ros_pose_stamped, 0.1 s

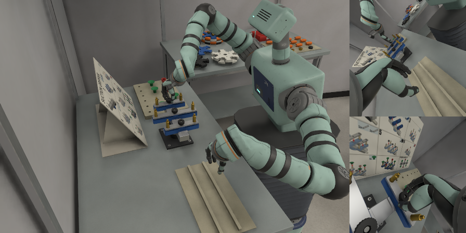R 519 -76 128, 0 0 -100, 45 -89 0, 25, tips 12 20 104, 18 59 106, 3 56 106. L 442 356 139, 1 0 -100, -13 99 0, 36, tips 13 -15 104, 18 -64 105, 3 -63 105. Base. Camera 656 911 750, -13 -80 -58, -98 18 -3
right_pose: {position: {x: 0.5188, y: -0.0763, z: 0.1282}, orientation: {x: -0.973, y: -0.232, z: 0.000, w: 0.001}}
right_gripper: {position: 0.0251}
right_thumb: {thumb_x: 0.0121, thumb_y: 0.0198, thumb_z: 0.1040}
right_index: {index_x: 0.0176, index_y: 0.0588, index_z: 0.1058}
right_middle: {middle_x: 0.0027, middle_y: 0.0563, middle_z: 0.1056}
left_pose: {position: {x: 0.4416, y: 0.3565, z: 0.1394}, orientation: {x: -0.065, y: 0.998, z: -0.001, w: 0.003}}
left_gripper: {position: 0.0357}
left_thumb: {thumb_x: 0.0127, thumb_y: -0.0150, thumb_z: 0.1043}
left_index: {index_x: 0.0179, index_y: -0.0635, index_z: 0.1051}
left_middle: {middle_x: 0.0031, middle_y: -0.0632, middle_z: 0.1050}
base: {forward: 0.0000, left: 0.0000, turn_left: 0.000}

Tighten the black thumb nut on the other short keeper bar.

right_pose: {position: {x: 0.5190, y: -0.0760, z: 0.1283}, orientation: {x: -0.973, y: -0.232, z: 0.000, w: 0.001}}
right_gripper: {position: 0.0338}
right_thumb: {thumb_x: 0.0122, thumb_y: 0.0159, thumb_z: 0.1040}
right_index: {index_x: 0.0176, index_y: 0.0631, index_z: 0.1049}
right_middle: {middle_x: 0.0032, middle_y: 0.0629, middle_z: 0.1046}
left_pose: {position: {x: 0.4415, y: 0.3564, z: 0.1395}, orientation: {x: -0.065, y: 0.998, z: 0.000, w: 0.003}}
left_gripper: {position: 0.0359}
left_thumb: {thumb_x: 0.0129, thumb_y: -0.0148, thumb_z: 0.1043}
base: {forward: 0.0000, left: -0.0001, turn_left: 0.000}
